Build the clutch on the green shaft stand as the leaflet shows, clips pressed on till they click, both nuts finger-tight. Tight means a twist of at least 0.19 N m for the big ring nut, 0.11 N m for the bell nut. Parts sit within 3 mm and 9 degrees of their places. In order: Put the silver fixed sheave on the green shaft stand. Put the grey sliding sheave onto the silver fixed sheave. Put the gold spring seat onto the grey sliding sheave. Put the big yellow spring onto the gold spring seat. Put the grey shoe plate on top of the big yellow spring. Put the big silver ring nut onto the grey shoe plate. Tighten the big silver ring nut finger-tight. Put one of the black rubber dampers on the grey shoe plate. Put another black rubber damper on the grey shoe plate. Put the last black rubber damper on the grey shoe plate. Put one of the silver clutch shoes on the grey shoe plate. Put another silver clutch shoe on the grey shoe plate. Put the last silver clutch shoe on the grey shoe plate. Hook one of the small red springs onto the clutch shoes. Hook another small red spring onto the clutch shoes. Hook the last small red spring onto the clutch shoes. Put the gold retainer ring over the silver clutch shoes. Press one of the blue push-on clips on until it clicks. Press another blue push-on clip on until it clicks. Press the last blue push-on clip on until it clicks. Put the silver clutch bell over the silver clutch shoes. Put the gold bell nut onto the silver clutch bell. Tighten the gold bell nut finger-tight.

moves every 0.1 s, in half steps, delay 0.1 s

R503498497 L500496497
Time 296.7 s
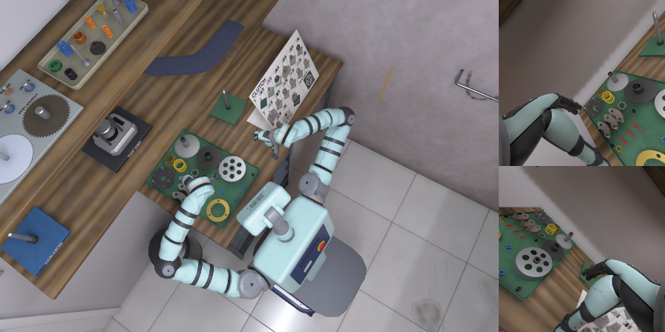C569 R495826397500600500419500558081t513490603i518589604m503589605e576810416 L424815350500600500581500442081t513510603i518411604m503410605e412795272

R503490497e501492499 L503488494e509480492
R506472494501500501500e504474496 L506470494501500501500e526440475
R507454493e503460497 L507452493e536416468
R507446493501500501500e497456503 L507446493e536418474
R501452496e494458503 L501452496e529432483
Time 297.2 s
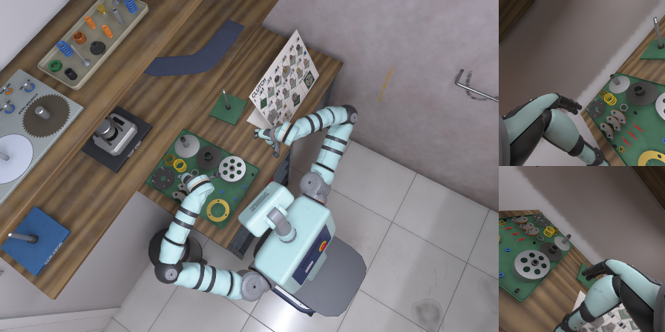C569 R496817396499600500419499558081t513490603i518589604m503589605e578801414 L426807349499600500581501442081t513510603i518411604m503410605e419779266

R494464500e496460501 L494466500e520444489
R493480504499500499500e501466499 L491484503e513460493
R494496503e500484500 L493498501e507480496
Re496500501
hold
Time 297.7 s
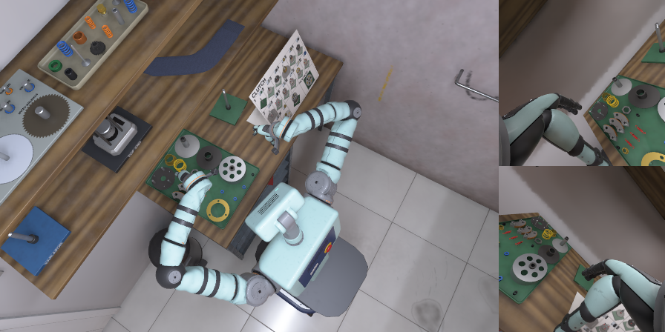C569 R495814397500600500419500558081t513490603i518589604m503589605e578795414 L424803350500600500581500442081t513510603i518411604m503410605e423769264

L501494499500500500500
hold
B500499498
B502494488
B504486473
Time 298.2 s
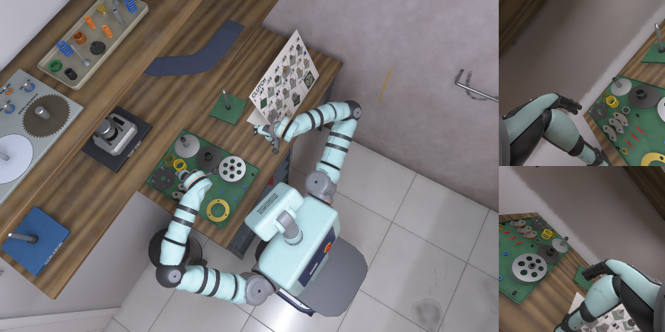C569 R497813398500600500420500560081t513490603i518589604m503589605e580794414 L425803352500600500580500440081t513510603i518411604m503410605e423769267

L504498504 B505478458
B507471446
B508467437
L506494502500500500500 B508464432
B508464431
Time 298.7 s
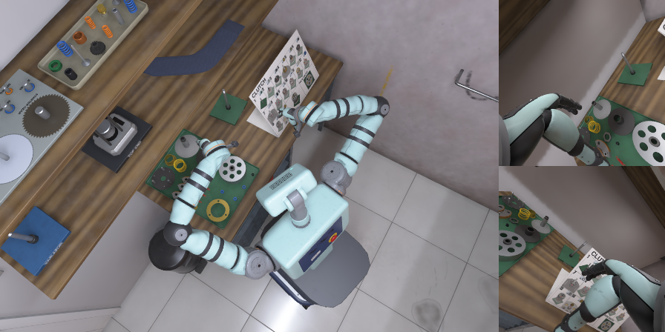C569 R524814417500600500432500573081t513490603i518589604m503589605e605794417 L445803385500600500568500427081t513510603i518411604m503410605e426769296

B508466435
L500496493 B507470443
B506476455
B504484468
B502492484
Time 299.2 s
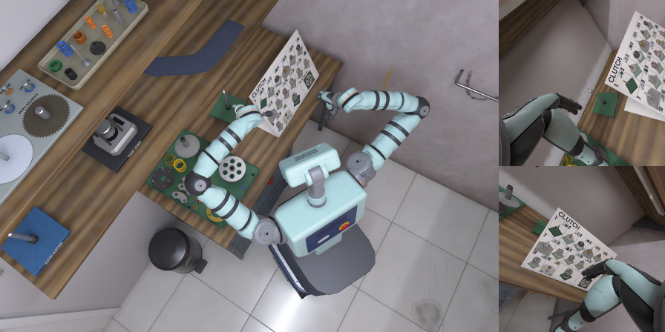C569 R562814432499600500450500586081t513490603i518589604m503589605e643795413 L478803418500600500550500414081t513510603i518411604m503410605e441769339

B503496491
B507494483
B513489467
B519483453
B523478442
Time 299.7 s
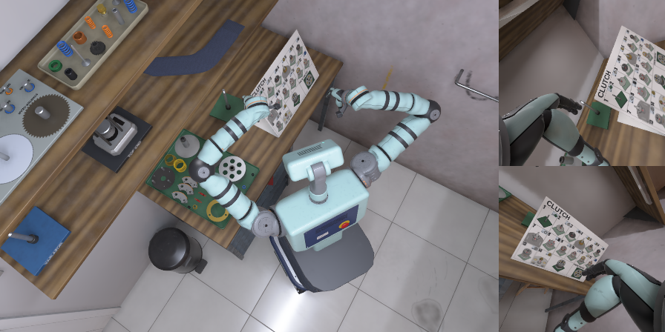C569 R574813437500600500459500591081t513490603i518589604m503589605e655795411 L489802431500600500541500409081t513510603i518411604m503410605e446769359

B525475435
B527475432
B526475433
B524477438
B521481447
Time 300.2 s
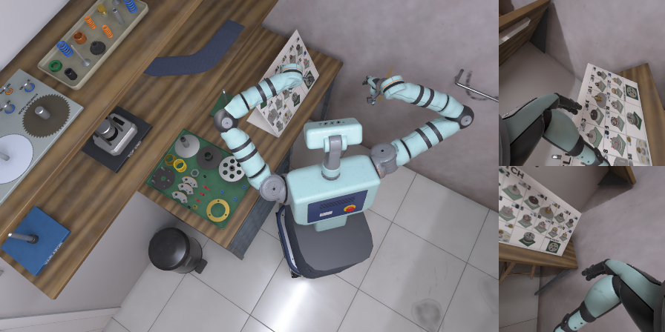C569 R611813447499600500482500598081t513490603i518589604m503589605e682794401 L527803463500600500518500402081t513510603i518411604m503410605e467769402

B516485459
B510490474
hold
hold
hold
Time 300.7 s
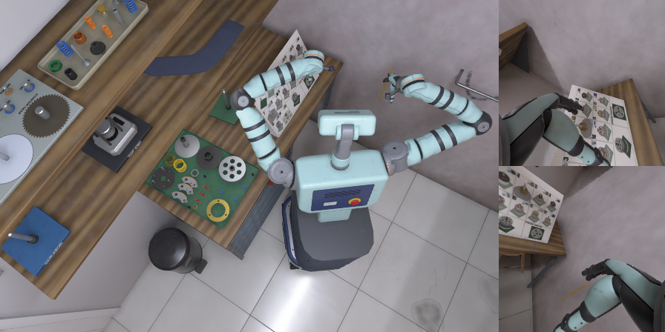C569 R624813448499600500491500600081t513490603i518589604m503589605e691794396 L542802470500600500509500400081t513510603i518411604m503410605e475769415

hold
hold
hold
hold
hold
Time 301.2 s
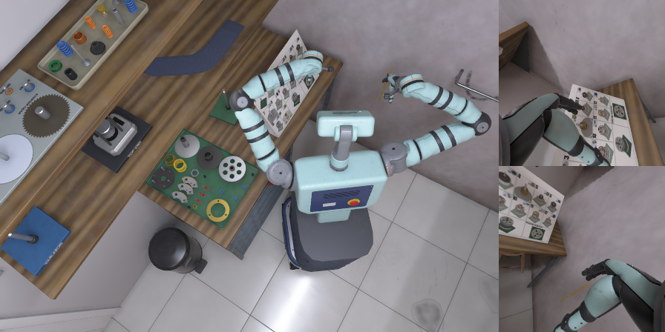C569 R624813448499600500491500600081t513490603i518589604m503589605e690794396 L542803470500600500509500400081t513510603i518411604m503410605e476769415

hold
E508500
E530499
E561499
E593498
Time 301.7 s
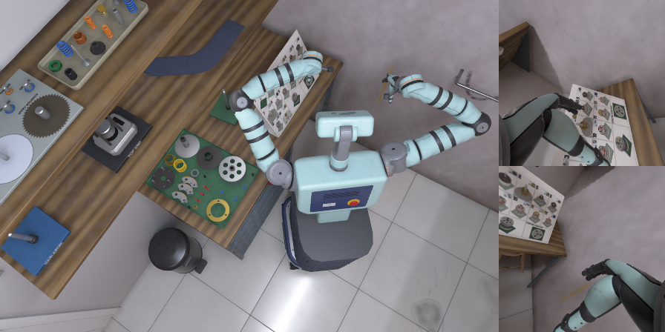C569 R623813448499600500491500600081t513490603i518589604m503589605e690794396 L541803470500600500509500400081t513510603i518411604m503410605e476769415

E621497
E640497
E649497
E646497
E632497
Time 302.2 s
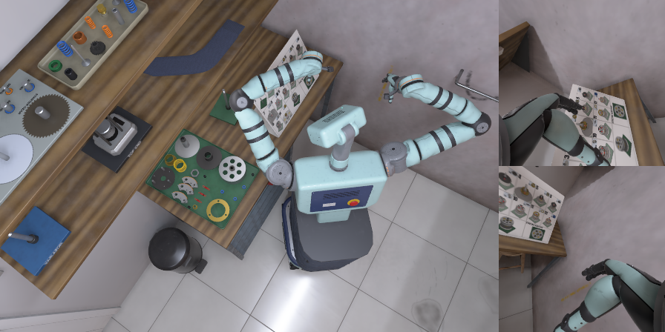C569 R623813448500600500491500600081t513490603i518589604m503589605e690794396 L541803470500600500509500400081t513510603i518411604m503410605e476769415

E608497
E576498
hold
hold
hold
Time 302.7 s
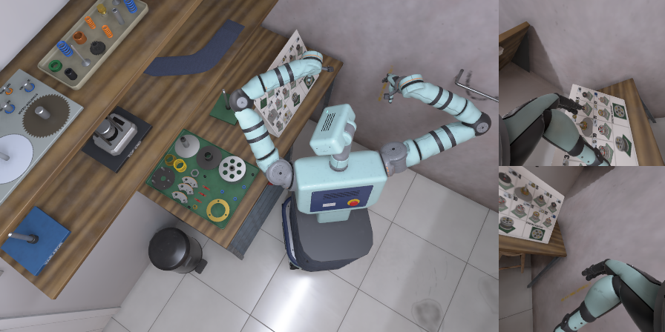C569 R623813448499600500491500600081t513490603i518589604m503589605e690794396 L541803470500600500509500400081t513510603i518411604m503410605e476769415

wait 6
Li501500500m501500500
Li502500500
Lm502500500
hold
hold
hold
hold
L472500488501492497500t500496501i500507501m500504500
L440504478502482495500t500491501i500513501m500510500
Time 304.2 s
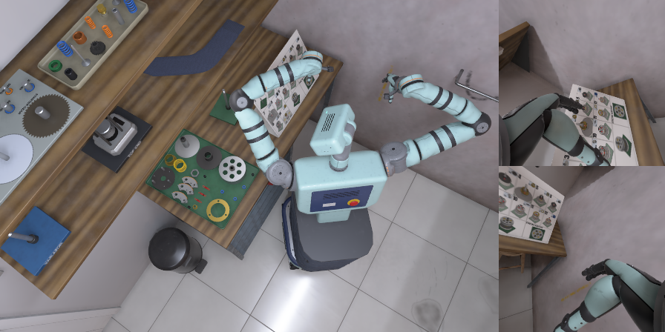C569 R623813448499600500491500600081t513490603i518589604m503589605e690794396 L541803470500600500510500401081t513510603i520411604m506411605e474769414

L415504469503474492500t500489501i500514501m500512500
L402504463503470490500t500487500i500511500m500512500
L397506461503468490500t500489500i500504500m500512500
L397508463503468492500t500496500i500504500m500505500
L397508463503468492500t500495500i500504500m500505500
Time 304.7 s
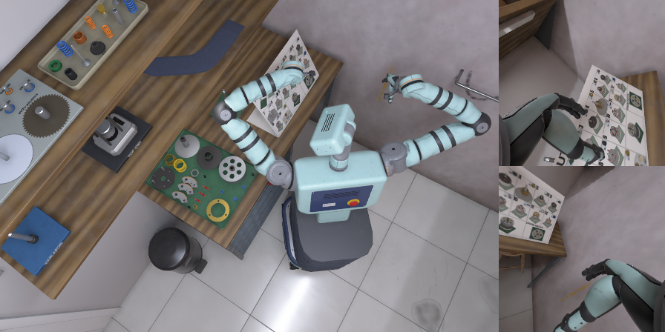C569 R623813448499600500491500600081t513490603i518589604m503589605e690794396 L516805462508600505535501407054t513494605i520428606m505428605e455772398

L397508463503468492500t500495500i500502500m500501500
L397512463503466492500t500485499i500506500m500506499
L399518462503466492500t500499500i501500500m500501500
L402528463506468493500i501500500m500501500
L404534464507470495500
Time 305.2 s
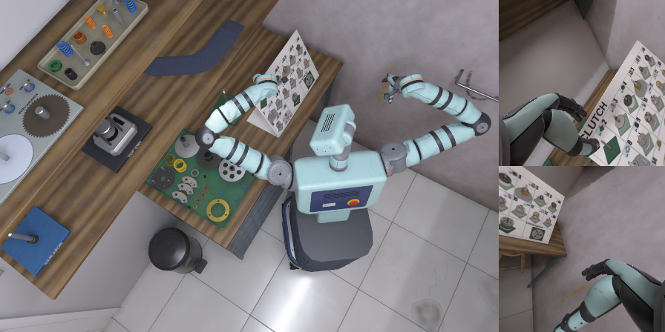C569 R623813448499600500491500600081t513490603i518589604m503589605e690794396 L489810453515598513562501422041t513486604i520432606m505432605e440783379

L407540465507470497500
L409544465508470499500t500501500
L409546465508472499500
L412546466507472497500i499500500
L412546466507470497500
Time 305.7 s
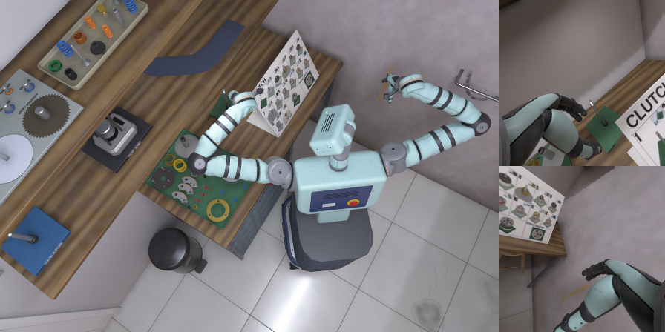C569 R623813448499600500491500600081t513490603i518589604m503589605e690795396 L463822445513596525581504442046t513490605i521431606m505432605e433796358

L412546466508470499500e499542436
L412546466510472498500e505542440
L412546466509472496500
L412546466507470497500
L413546465508470499500
